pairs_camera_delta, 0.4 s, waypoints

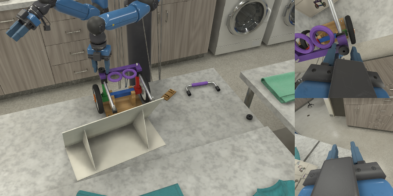R -580 -270 1240, -61 76 -20, -74 -46 49, 40. L -210 -132 1320, -1 73 68, -99 -10 10, 45. Base. Camera 1062, 0 -73 -68

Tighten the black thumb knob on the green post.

R: position x=+0 y=+0 z=+0 | L: position x=+0 y=+0 z=+0 grip=-2 | base forward=+0 left=+0 turn_left=+0.0
